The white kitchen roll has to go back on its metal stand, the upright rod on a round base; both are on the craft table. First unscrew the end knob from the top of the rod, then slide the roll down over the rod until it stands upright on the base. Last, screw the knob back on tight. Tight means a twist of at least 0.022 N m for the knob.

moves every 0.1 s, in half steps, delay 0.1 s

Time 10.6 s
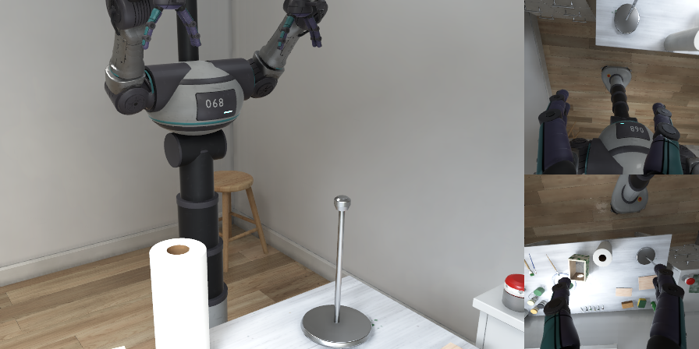C519 R460523505500600500582500557083t500450596i508549597m492549597e436508546 L521528557500600500418500443084t500550596i508451597m492451597e527511606

hold
R503514494497502497500t500504500i500496500m500496500 L502510491496502499500t500496500i500504500m500504500
R505538486493504496500t500507500i500493500m500493500 L508528477491504495500t500493500i500507500m500507500
R510564477488508495500t500510500i500490500m500490500 L513546460487508493500t500490500i500510500m500510500
R514582470484510494500t500511500i500490500m500490500 L516562447481510491500t500489500i500511500m500511500
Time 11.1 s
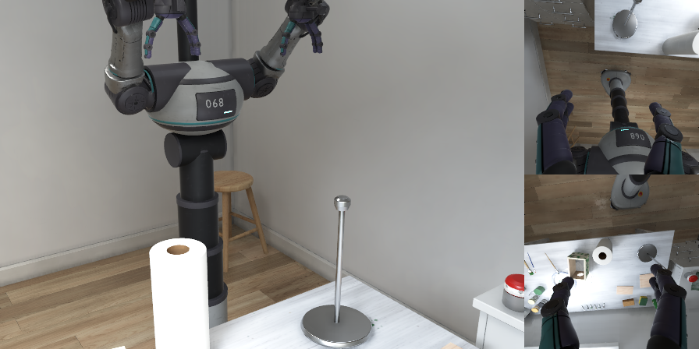C519 R462530502502600495584501555074t500457596i508542597m492542597e432506548 L522533553503600494416499445075t500543596i508458597m492458597e529512606

R516594465481512491500t500509500i500489500m500489500 L520570440478512491500t500491500i500511500m500511500
R514598464481512491500t500507500i500489500m500489500 L522574435477512490500t500493500i500510500m500510500
R516600463481512491500t500505500i500491500m500491500 L522574435477514490500t500494500i500504500m500504500
R516600463480514489500t500505500i500496500m500496500 L522574435477514487500t500495500i500504500m500504500
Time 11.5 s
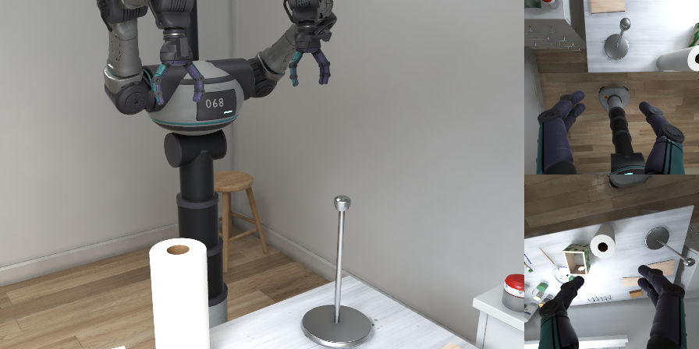C519 R465551494507598482588502547053t500466597i508530597m492530597e430506548 L527549539509597478411498454054t500534596i508469597m492469597e534518602

R516600463480514489500t500506500i500497500m500497500 L522576435475512488500t500501500i500503500m500503500
R516598463480512489500t500501500i500496499m500496499 L522576435477512490500t500491500i500512499m500512499
R518598462481512491500t500511499i500486498m500486498 L522574435477512490500t500502500i500501500m500501500
R518600462481512491500t500499500i500499500m500499500 L522574435477512490500t500498500
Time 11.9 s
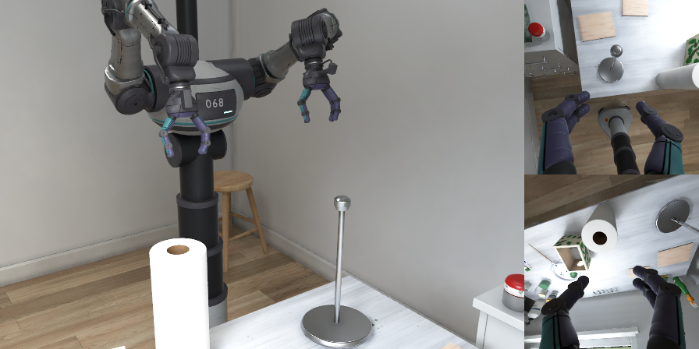C519 R468572486512594467593502538042t500471597i508524596m492524596e435510543 L531565525514591461407498462042t500529597i508476597m492476597e536526596

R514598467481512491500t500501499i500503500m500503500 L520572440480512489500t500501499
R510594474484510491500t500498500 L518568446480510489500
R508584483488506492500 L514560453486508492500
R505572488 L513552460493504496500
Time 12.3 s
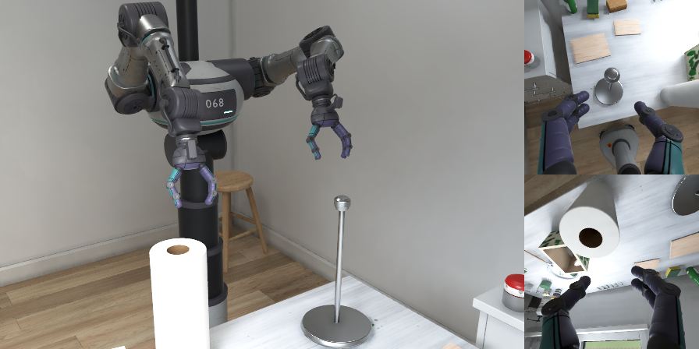C519 R471592480514589456595500531043t500472596i508526597m492526597e444519537 L535580513516584448405500470047t500530596i508471597m492471597e536536589

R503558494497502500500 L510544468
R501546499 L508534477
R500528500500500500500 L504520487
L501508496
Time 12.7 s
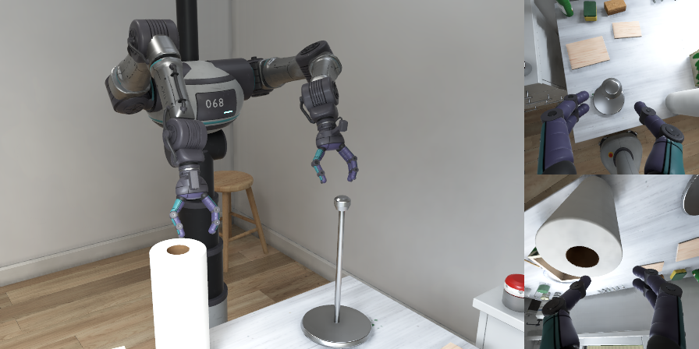C519 R472602479514588455595500530043t500472596i508527596m492527596e448525534 L537587507517583447405500470048t500530596i508471597m492471597e533543585

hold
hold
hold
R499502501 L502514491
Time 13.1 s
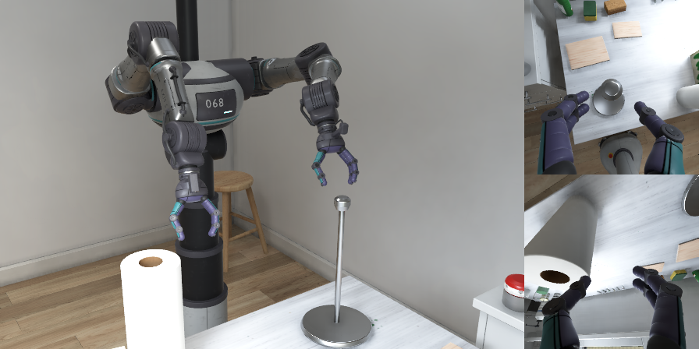C519 R471603479514588455595500530043t500472596i508527596m492527596e447526534 L537587507517583447405500470048t500530596i508471597m492471597e533543585

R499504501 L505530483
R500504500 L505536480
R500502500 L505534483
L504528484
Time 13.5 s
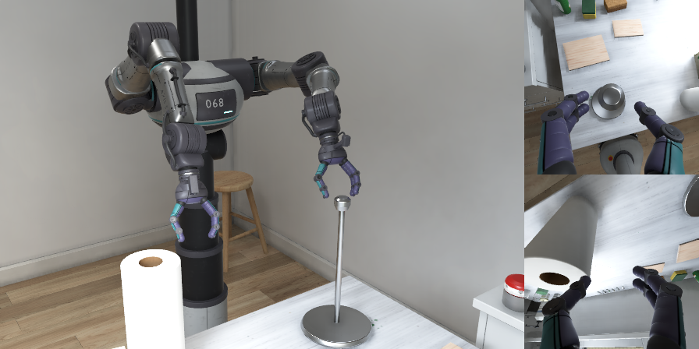C519 R471603479514588455595500530043t500472596i508527596m492527596e448526534 L538594503517583447405500470048t500530596i508471597m492471597e530549581

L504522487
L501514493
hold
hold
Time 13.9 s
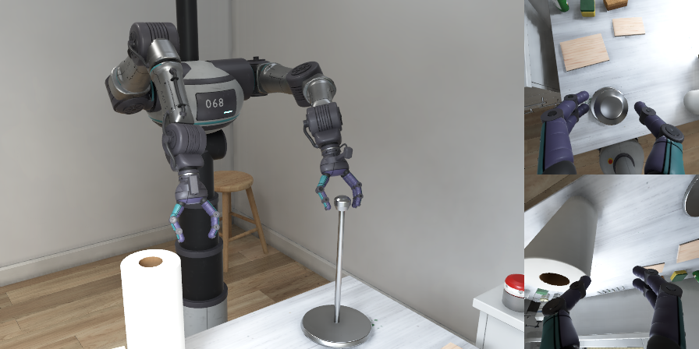C519 R471603479514588455595500530043t500472596i508527596m492527596e448526534 L538597501517583447405500470048t500530596i508471597m492471597e528553579

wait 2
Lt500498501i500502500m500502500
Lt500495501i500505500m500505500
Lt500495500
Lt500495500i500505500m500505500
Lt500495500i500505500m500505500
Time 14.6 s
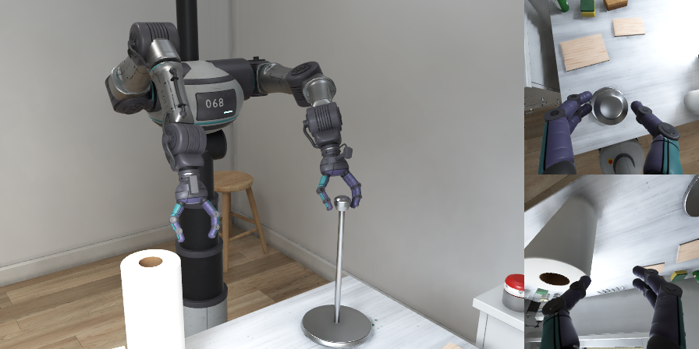C519 R471603479514588455595500530043t500472596i508527596m492527596e448526534 L538597501517583447405500470038t500525596i508476597m492476597e528553579

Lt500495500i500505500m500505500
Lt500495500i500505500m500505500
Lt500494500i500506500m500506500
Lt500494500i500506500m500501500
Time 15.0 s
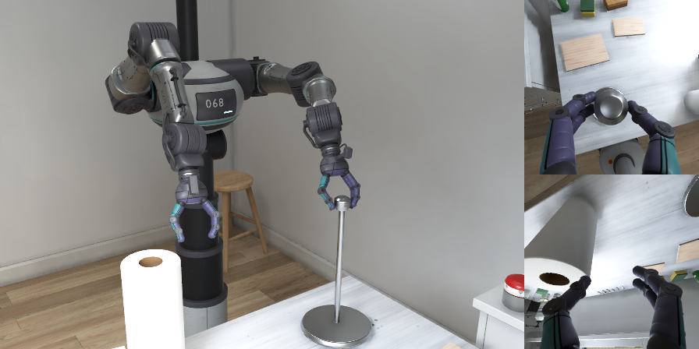C519 R471603479514588455595500530043t500472596i508527596m492527596e448526534 L539597502517583447405500470028t500519597i508481597m492480597e528553579

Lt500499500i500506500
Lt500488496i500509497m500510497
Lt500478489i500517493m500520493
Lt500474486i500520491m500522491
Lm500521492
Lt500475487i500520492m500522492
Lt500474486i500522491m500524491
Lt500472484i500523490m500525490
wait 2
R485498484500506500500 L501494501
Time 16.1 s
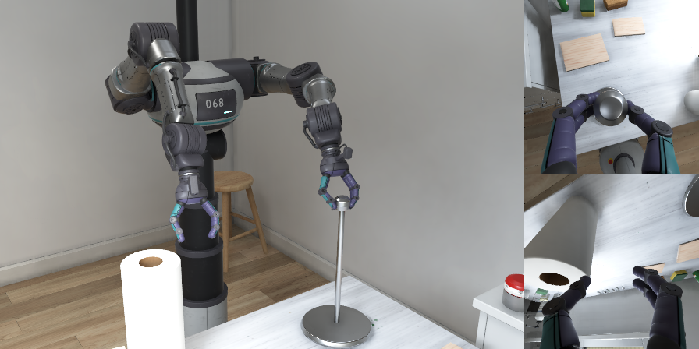C519 R471603479514588455595500530043t500472596i508527596m492527596e448526534 L538598501517583447405500470024t500517596i508483597m492481597e528553579

R470498464500510500500 L500488503
R463498455500512500500 L499484504
R464498456500512500500 L496480507497500500500
R470498464500510500500 L493482513
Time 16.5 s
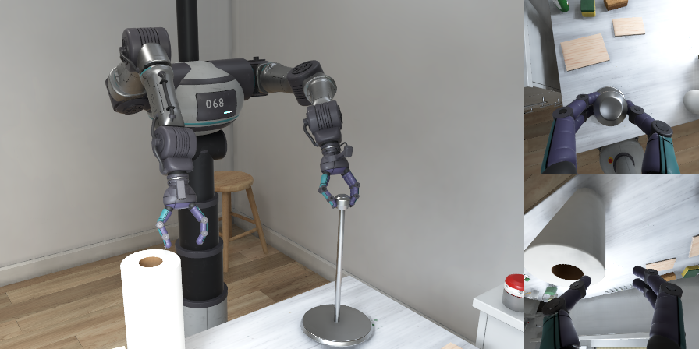C519 R465603470511588454597500522043t500472596i508527596m492527596e443529529 L538596502517583447405500470024t500517596i508483597m492481597e529551580

R478498474500506500500 L491486519
R488498486500504500500 L490486523
R494498497 L490488523
L491492522
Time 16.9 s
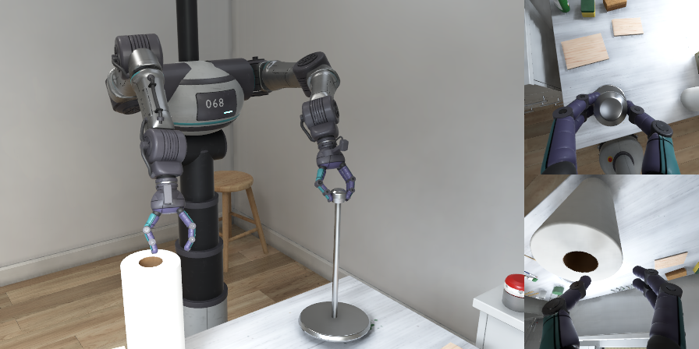C519 R462603467509589454598500519043t500472596i508527596m492527596e441531528 L537595506517583447405500470024t500517596i508483597m492481597e533547583

L491494522
R499500501 L491494522
L489496520
L491500516
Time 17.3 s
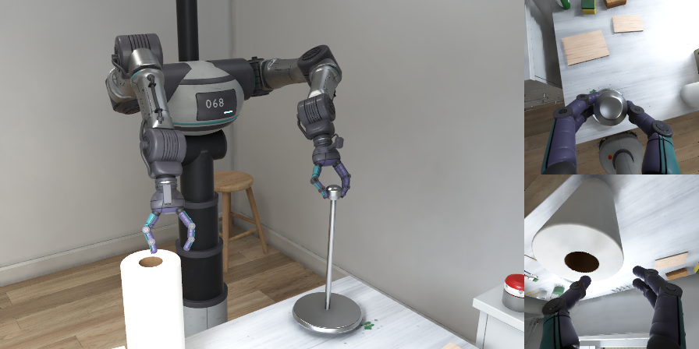C519 R462603467509588454598500519043t500472596i508527596m492527596e441531528 L535595510517583447405500470024t500517596i508483597m492481597e535544586

L493504510
L497506506
L499504504
L500502503
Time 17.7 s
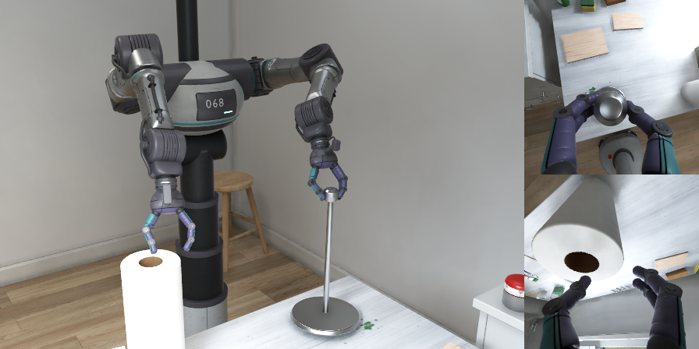C519 R462603467509589454598500519043t500472596i508527596m492527596e441531528 L534597511517583447405500470024t500517596i508483597m492481597e536544586

L500500503
hold
L497500503
hold
L500500503
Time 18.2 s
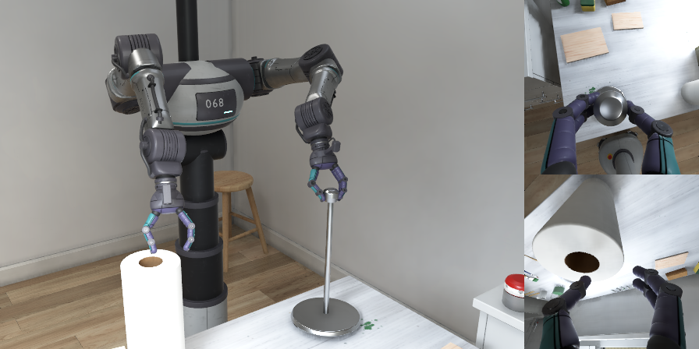C519 R462603467509588454598500519043t500472596i508527596m492527596e441531528 L534597511517583446405500470024t500517596i508483597m492481597e536544586

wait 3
R500498503
hold
hold
R500498500
hold
L500500500
L498500496
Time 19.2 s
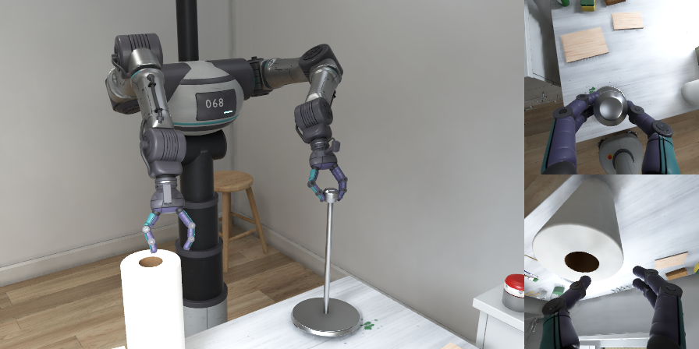C519 R462603467509588454598500519043t500472596i508527596m492527596e441531528 L534597511517583446405500470024t500517596i508483597m492481597e536544586

L498498493
L500498494
L500498497
hold
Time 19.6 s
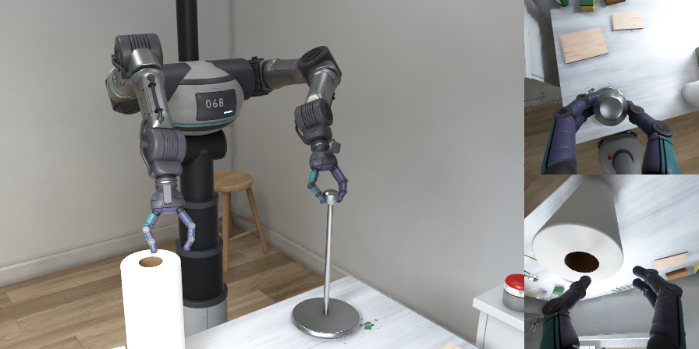C519 R462603467509589454598500519043t500472596i508527596m492527596e441531528 L534597509517583447405500470024t500517596i508483597m492481597e535545585

hold
hold
L500494503
hold
hold
hold
Li500523488m500525489
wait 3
L499498501t500479491i500517494m500518494
Lt500494498i500505499m500506499
Lt500501500i500499500m500499500
L500498503
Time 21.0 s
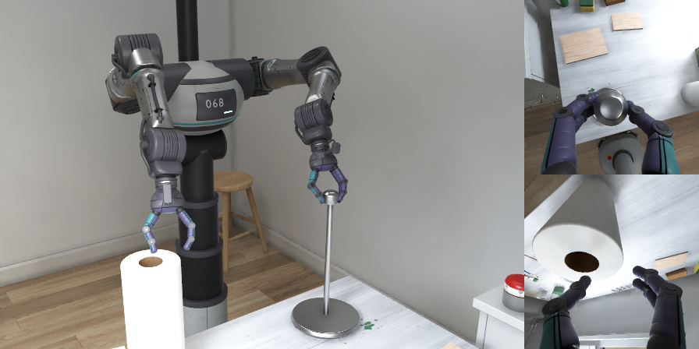C519 R462603467509588454598500519043t500472596i508527596m492527596e441531528 L534597509517583447405500470026t500519596i508483597m492481597e534545585

Li500499500m500499500
Lt500499500m500499500
Lt500502500i500497500m500497500
Lt500506500i500492500m500493500
Lt500511499i500489499m500491500
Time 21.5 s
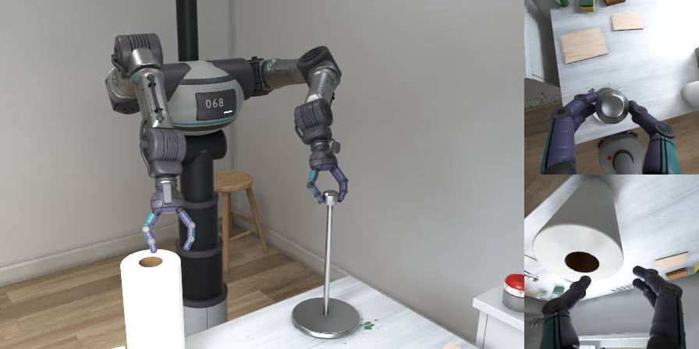C519 R462603467509588454598500519043t500472596i508527596m492527596e441531528 L534597509517583446405500470033t500522596i508479597m492478597e535545585

Lt500508500i500492500m500493500
hold
Lt500501500m500499500
L500500500501504499500
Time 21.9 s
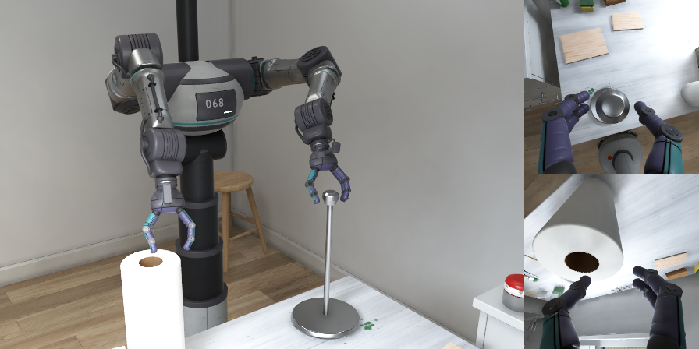C519 R462603467509588454598500519043t500472596i508527596m492527596e441531528 L534597509517583446405500470048t500530596i508471597m492471597e535545585

L500498500504516496500
L500498500508528491500
L500496500510534490500
L500496500510536490500
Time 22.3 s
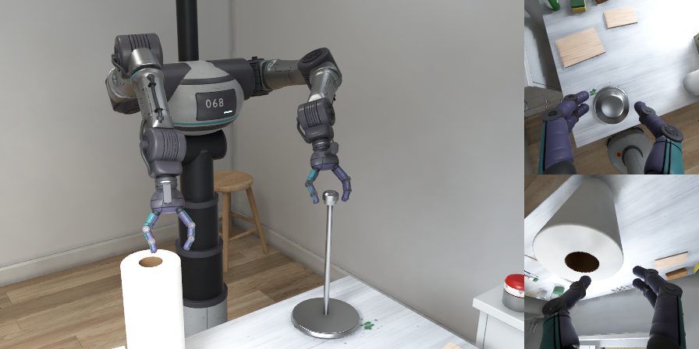C519 R462603467509588454598500519043t500472596i508527596m492527596e441531528 L534597509512585448401506487048t500530596i508471597m492471597e535546585

L500496500510536490500
L500496503510534490500
L500494503510534490500
L500494500508536488500
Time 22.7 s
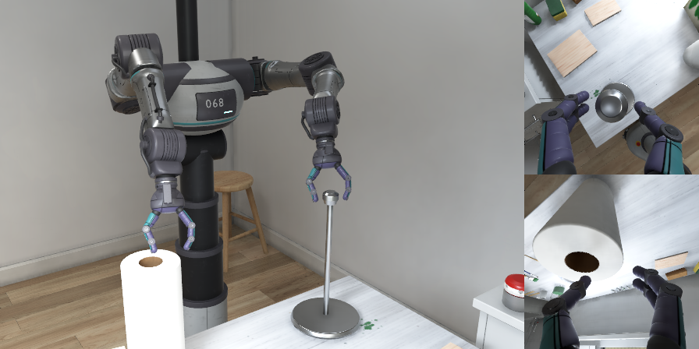C519 R462603467509588454598500519043t500472596i508527596m492527596e441531528 L534596510506588452402514513048t500530596i508471597m492471597e535548585

L500496500510536490500
L499496501510536490500
L499496501510534490500
L501496501511534488500
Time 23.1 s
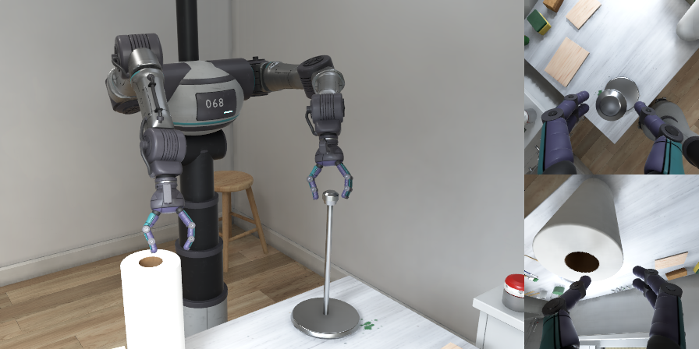C519 R462603467509588454598500519043t500472596i508527596m492527596e441531528 L534595510501590457410519539048t500530596i508471597m492471597e534550583

L501494501511536488500
L499494501508536488500
L499496501508536488500
L501496501508532491500
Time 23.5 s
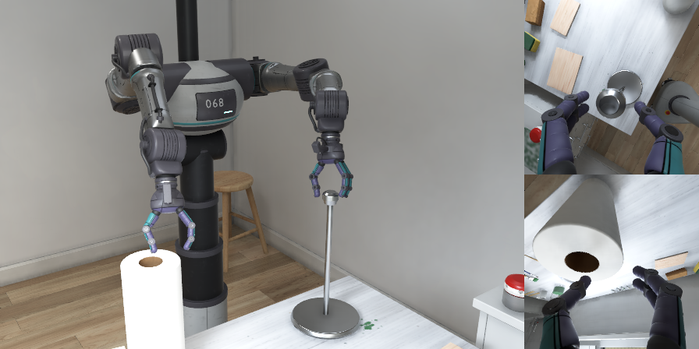C519 R462603467509588454598500519043t500472596i508527596m492527596e441531528 L534595510498593464425523562048t500530596i508471597m492471597e530551581

L500498500505518494500
L499498501503506497500
hold
hold
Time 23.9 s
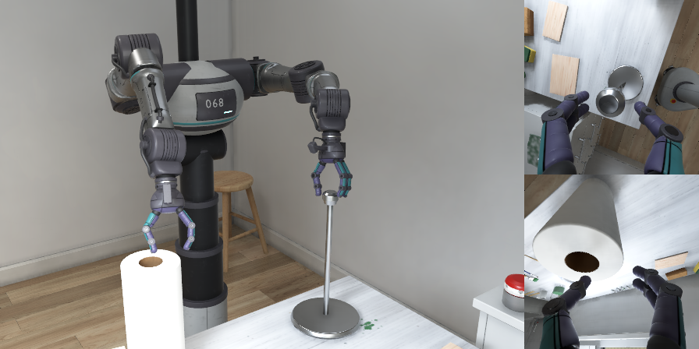C519 R462603467509588454598500519043t500472596i508527596m492527596e441531528 L534594510498594467431523569048t500530596i508471597m492471597e529552580

hold
L501506499
L503510497
L501508499
hold
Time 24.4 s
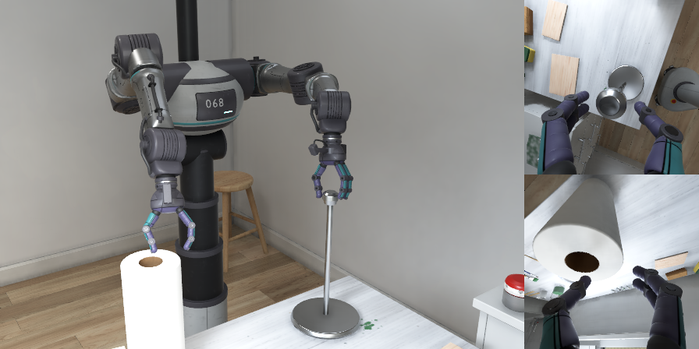C519 R462603467509588454598500519043t500472596i508527596m492527596e441531528 L534596510498594467431523569048t500530596i508471597m492471597e528553579

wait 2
Lt500496500i500503500m500503500
Lt500495500i500505500m500505500
Lt500495500
Lt500495500i500505500m500505500
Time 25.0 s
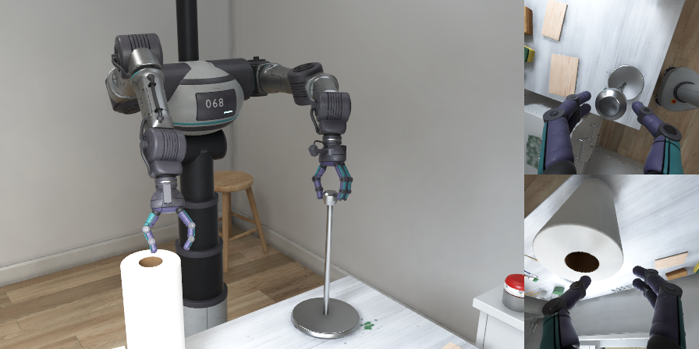C519 R462603467509588454598500519043t500472596i508527596m492527596e441531528 L534596510498594467431523569040t500526596i508475597m492475597e528553579

Lt500495500i500505500m500505500
Lt500495500i500505500m500505500
Lt500495500i500506500m500505500
Lt500495500i500506500m500506500
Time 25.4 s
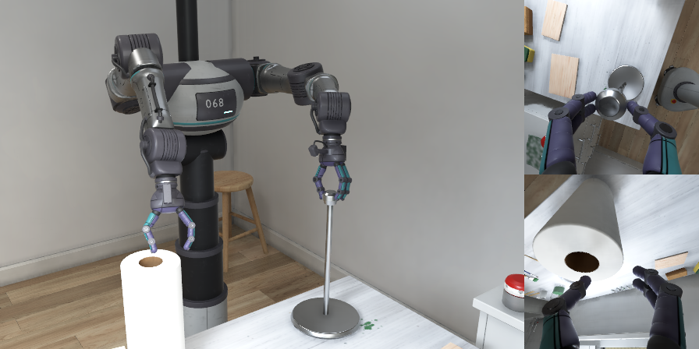C519 R462603467509588454598500519043t500472596i508527596m492527596e441531528 L534596510498594467431523569030t500521596i508480597m492480597e528553579

Lt500499500i500506500m500506500
Li500501500m500506500
L500500500500478508500t500495499i500504499m500503499
L497500500501440523500t500490497i500507497m500505498
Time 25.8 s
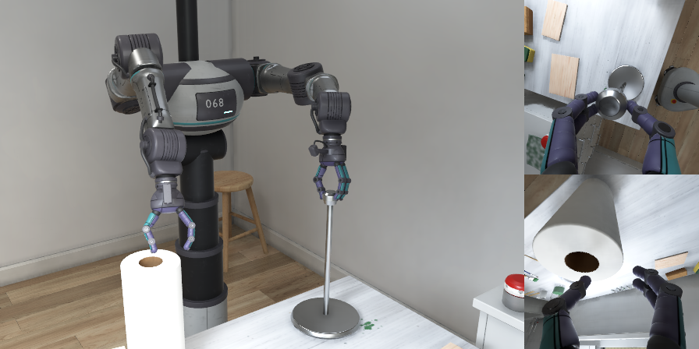C519 R462603467509588454598500519043t500472596i508527596m492527596e441531528 L534596510498594467427521565028t500521596i508481598m492483598e528553579

L499498501501412531500t500486496i500511497m500508497
L500498500501402534500i500510497m500509497
L500498500503400535500
L500498500503400535500m500507498
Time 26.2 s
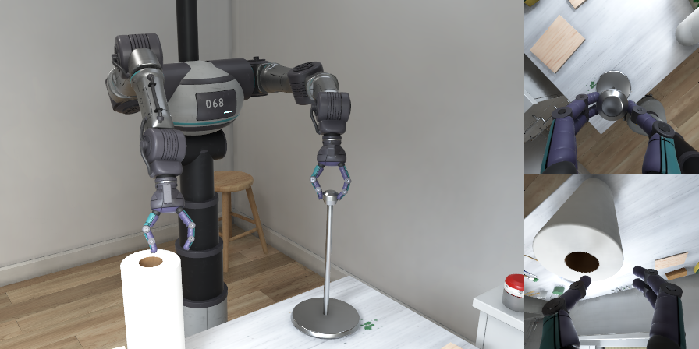C519 R462603467509588454598500519043t500472596i508527596m492527596e441531528 L534596510498594466400499504025t500520596i508483597m492484596e528552579

L500500500503402535500i500508498
L500500500501402537500
L500500500501400537500
L500500500501400537500i500506499
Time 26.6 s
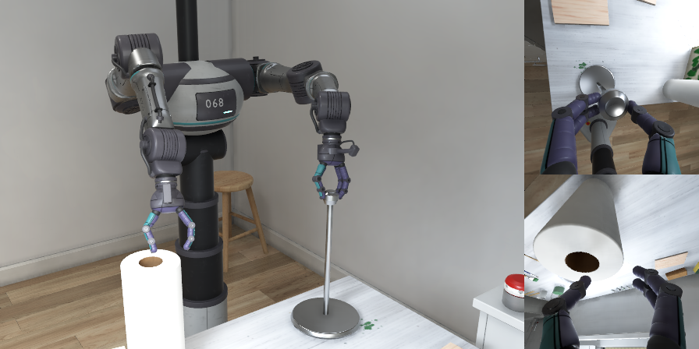C519 R462603467509588454598500519043t500472596i508527596m492527596e441531528 L534596510498594466426476437026t500521597i508484596m492484596e528552579

L500500500501400537500
L500498500501400537500
L500498500501400537500
L500498500501402537500
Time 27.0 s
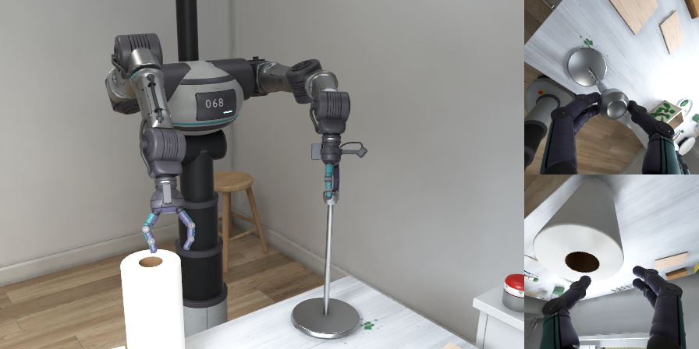C519 R462603467509588454598500519043t500472596i508527596m492527596e441531528 L534596510498594467494467406027t500521597i508483596m492484596e527551579

L500498500501402537500
L503498500501400534500
L503500500501400534500
L501500501500400535500
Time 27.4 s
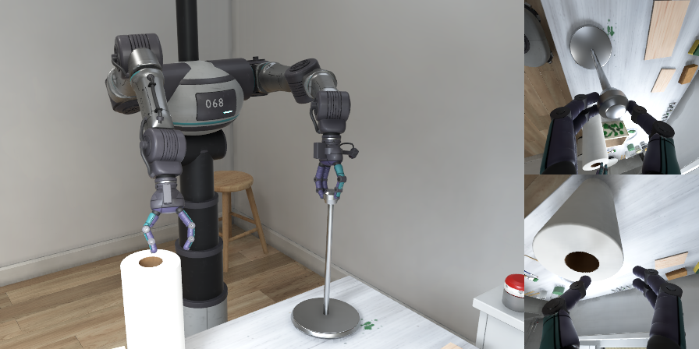C519 R462603467509588454598500519043t500472596i508527596m492527596e441531528 L534595509498594467565476428026t500520596i508482596m492484596e527551579

L501500501501400537500t500486495i500509499m500506499
L501500501503400535500e494494500
L500500503503402535500i500510498m500508498
L500500503503402535500
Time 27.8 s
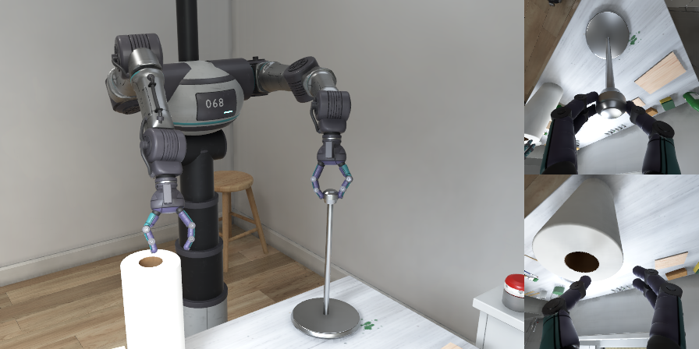C519 R462603467509588454598500519043t500472596i508527596m492527596e441531528 L534595509498594466600498491025t500518595i508481598m492482597e526550579

L500500503501400537500t500490497i500512496m500510497
L499502501501400537500
L497500503503422530500
L497500503502462515500
